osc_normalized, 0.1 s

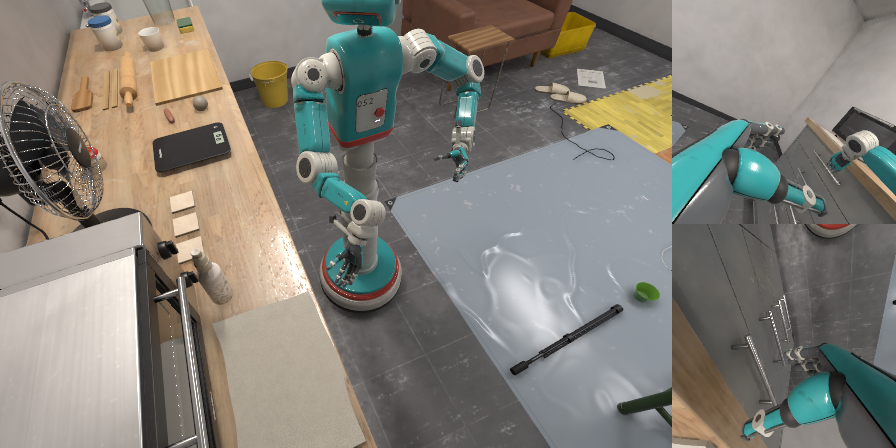R 437 -259 876, 42 -88 -24, 0 26 -97, 63, tips 10 -8 81, 14 69 82, 3 70 83, -8 70 80, -19 69 68. L 282 127 935, 16 -99 4, -99 -16 -2, 63, tips 10 8 81, 14 -69 82, 3 -70 83, -8 -70 80, -19 -69 68. Camera 857 -378 1588, -61 19 -77, 37 93 -6

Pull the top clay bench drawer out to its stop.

[0.000, 0.000, -0.051, 0.000, 0.000, 0.000, -1.00, 0.000, 0.000, 0.000, 0.000, 0.000, 0.000, 0.000, 0.000, 0.000, 0.000, 0.000, 0.000, 0.000, 0.000, 0.000, 0.001, 0.001, -0.050, 0.000, 0.000, 0.000, -1.00, 0.000, 0.000, 0.000, 0.000, 0.000, 0.000, 0.000, 0.000, 0.000, 0.000, 0.000, 0.000, 0.000, 0.000, 0.000]
